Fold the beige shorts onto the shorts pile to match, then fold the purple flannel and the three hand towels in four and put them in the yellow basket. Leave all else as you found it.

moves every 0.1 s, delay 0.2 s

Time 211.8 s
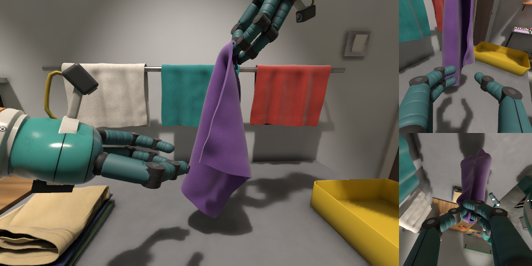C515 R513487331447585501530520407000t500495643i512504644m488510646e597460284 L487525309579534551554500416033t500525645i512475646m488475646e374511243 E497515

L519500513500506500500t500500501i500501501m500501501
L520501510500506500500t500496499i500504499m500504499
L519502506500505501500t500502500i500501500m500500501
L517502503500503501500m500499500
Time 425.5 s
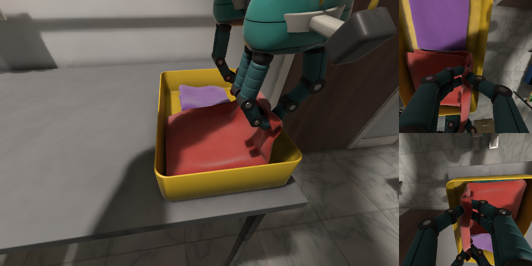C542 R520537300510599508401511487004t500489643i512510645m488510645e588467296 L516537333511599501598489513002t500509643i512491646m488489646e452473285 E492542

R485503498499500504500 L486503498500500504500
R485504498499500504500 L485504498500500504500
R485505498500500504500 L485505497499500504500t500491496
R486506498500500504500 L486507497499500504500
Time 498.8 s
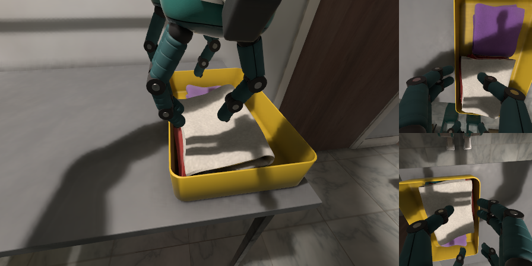C542 R498532296488599507401489487042t500470646i512529647m488529647e579466300 L489533331493600503599506512042t500531645i512471646m488471647e432474285 E492542

R509480501506500499500 L501480504504500495500
R512481501506500499500i500502500m500502500 L501481505504500495500i500498500m500498500
R516482502507500499500t500499500i500501500m500501500 L501482507504500495500t500501500
R518483502507501499500t500499500i500501500m500501500 L502483509504500496500t500501500
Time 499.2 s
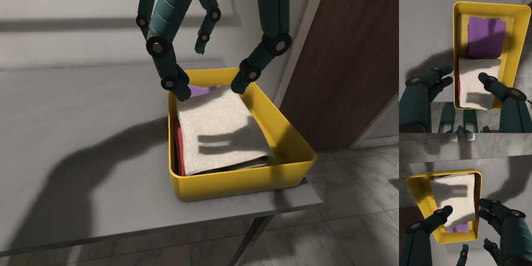C542 R500523296491598517401493487046t500468646i512531647m488531647e579459299 L489523332502600510599497512046t500532645i512469646m488469647e426471285 E492542

R518485502505501499500i500501500m500501500 L503485509504501496500
R517487502504500499500t500499500 L503487508503500496500t500501500
R514491502504500499500 L502491506502500497500
R510495501503500500500 L501494505502500498500
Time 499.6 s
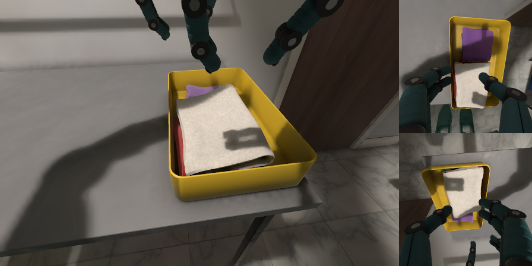C542 R508515298492596526401495488048t500467646i512532647m488532647e586453297 L490516335509598516599490511048t500533645i512468646m488468647e424468284 E492542

R505497501 L500497503
R502499500
hold
L500500500
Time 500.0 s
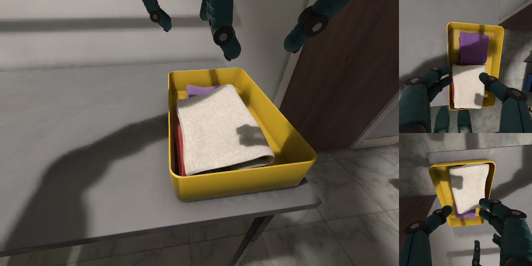C542 R513512298492595530401496487049t500466646i512533647m488533647e590451294 L491513338512598518598486511049t500534645i512468646m488468647e424467284 E492542

B499500500
B491500500
B478500500
B463500500
B451500500
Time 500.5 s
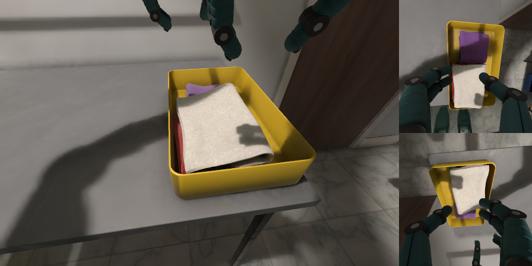C543 R513513298493595529401496487049t500466646i512533647m488533647e590451294 L491513338512598518598486511049t500534645i512468646m488468647e424467284 E492542

B446500500
B447500500
B453500500
B463500501
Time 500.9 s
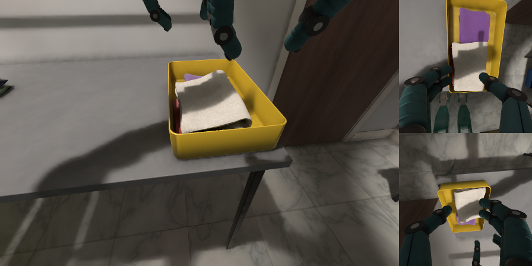C542 R513512298492595530401496487049t500466646i512533647m488533647e590451298 L491512338512598519598486511049t500534645i512468646m488468647e423467288 E492542

B478500501
hold
hold
hold
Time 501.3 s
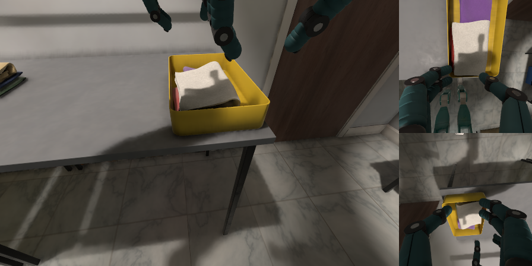C542 R513512298492595531401496487049t500466646i512533647m488533647e590451296 L491512338512597519598486511049t500534645i512468646m488468647e424467286 E492542

hold
hold
hold
hold
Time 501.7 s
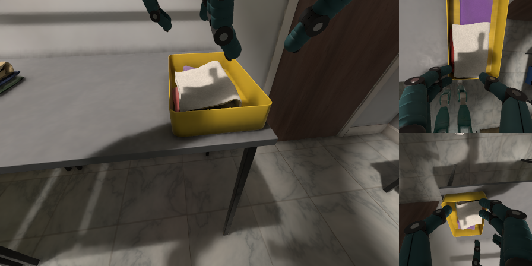C542 R513512298493595530401496487049t500466646i512533647m488533647e590451294 L491513338512598518598486511049t500534645i512468646m488468647e424467284 E492542

hold
hold
hold
E505498
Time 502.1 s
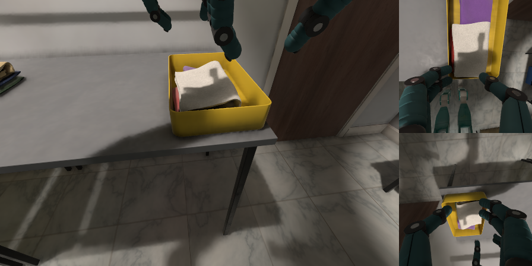C542 R513512298493595530401496487049t500466646i512533647m488533647e590451294 L491513338512598518598486511049t500534645i512468646m488468647e424467284 E492542

E524487
E554469
E583453
E597445
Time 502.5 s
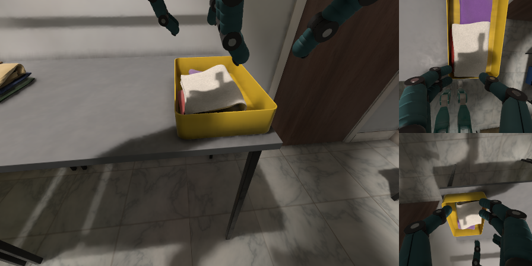C541 R516513297494595530400496493049t500466646i512533647m488533647e594452289 L497513338513598518599486505049t500534645i512468646m488468647e427468288 E495540

E590449
E564464
hold
hold
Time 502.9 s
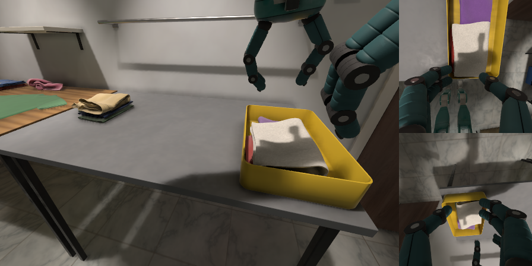C528 R540517284506595530405496531049t500466646i512533647m488533647e608456247 L537517329519598512594486468049t500534645i512468646m488468647e453472309 E517528

hold
hold
hold
hold
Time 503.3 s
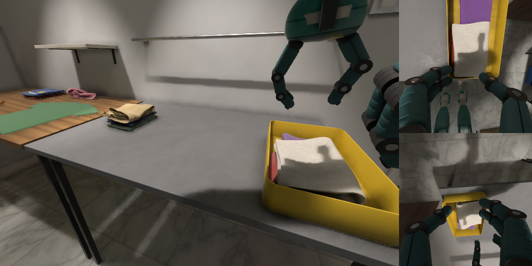C525 R544518280509595530408496538049t500466646i512533647m488533647e609457238 L545518325519598510591486460049t500534645i512468646m488468647e460473313 E522525

hold
hold
hold
hold
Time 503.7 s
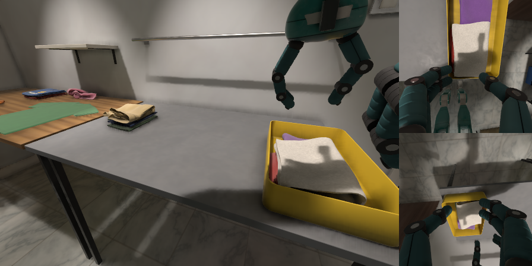C525 R544518280509595530408496539049t500466646i512533647m488533647e609457238 L545518325519598510591486460049t500534645i512468646m488468647e460473313 E522525

hold
hold
hold
hold
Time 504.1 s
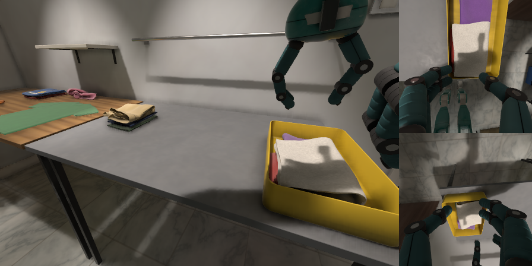C525 R544518280509595530408496539049t500466646i512533647m488533647e609457238 L545518325519598510591486460049t500534645i512468646m488468647e460473313 E522525

done
